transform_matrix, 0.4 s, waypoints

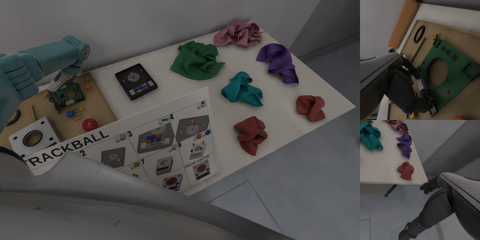R 391 -410 189, 0 0 -100, 100 0 0, 96, tips 15 -12 123, 21 106 124, 4 106 125. L 345 575 12, -28 -16 -95, 79 -60 -13, 16, tips 17 -24 107, 18 -67 108, 7 -44 68. Base. Head 20 60. Camera 122 22 570, 47 17 -87, 34 -94 0
right matrix: 0.000 1.000 0.000 0.391 1.000 0.000 0.000 -0.410 0.000 0.000 -1.000 0.189; gripper: 0.096; thumb: 0.015 -0.012 0.123; index: 0.021 0.106 0.124; middle: 0.004 0.106 0.125
left matrix: 0.546 0.791 -0.277 0.345 0.785 -0.598 -0.158 0.575 -0.291 -0.131 -0.948 0.012; gripper: 0.016; thumb: 0.017 -0.024 0.107; index: 0.018 -0.067 0.108; middle: 0.007 -0.044 0.068
base: 0.000 0.000 0.000
head: 0.349 1.049

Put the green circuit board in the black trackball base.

right matrix: 0.000 1.000 0.000 0.392 1.000 0.000 -0.001 -0.410 -0.001 0.000 -1.000 0.189
left matrix: 0.551 0.785 -0.283 0.346 0.780 -0.605 -0.158 0.574 -0.295 -0.134 -0.946 0.031; gripper: 0.001; thumb: 0.018 -0.039 0.101; index: 0.021 -0.050 0.100; middle: 0.007 -0.044 0.064
head: 0.348 1.051
